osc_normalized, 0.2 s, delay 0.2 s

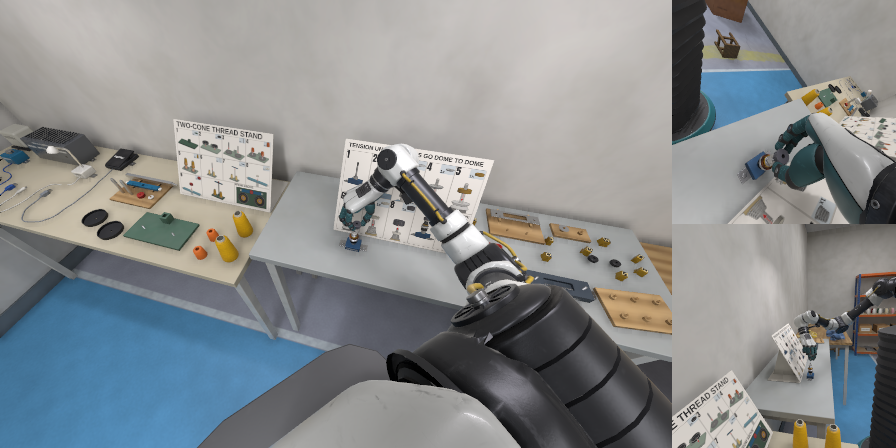R 427 -349 119, 0 0 -100, 31 95 0, 18, tips 15 30 124, 24 61 126, 6 64 125, -10 43 56, -22 42 51. Base. Head -32 50. Camera 58 -46 688, 54 -34 -77, -53 -85 0

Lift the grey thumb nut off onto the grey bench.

[-0.102, -0.023, -0.004, -0.001, 0.000, -0.093, 0.95, 0.000, 0.000, 0.000, 0.000, 0.000, 0.000, 0.000, 0.000, 0.000, 0.000, 0.000, 0.000, 0.000, 0.000, 0.000, 0.000, 0.000, 0.000, 0.000, 0.000]
